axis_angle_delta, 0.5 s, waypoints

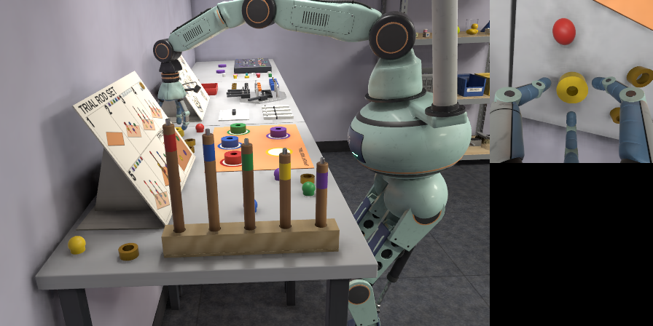R 635 -227 40, 0 0 -100, 18 98 0, 72, tips 0 -44 147, 38 22 147, -38 22 147. Base. Camera 387 1221 433, 1 -94 -35, -100 1 -4

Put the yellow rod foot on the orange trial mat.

position: -0.1 0.1 -2.5; rotation: -0.27 0.50 0.83 0.7; gripper: 6.4; thumb: 0.0 0.4 0.0; index: -0.3 -0.2 0.0; middle: 0.3 -0.2 0.0
base: -0.1 0.0 0.0
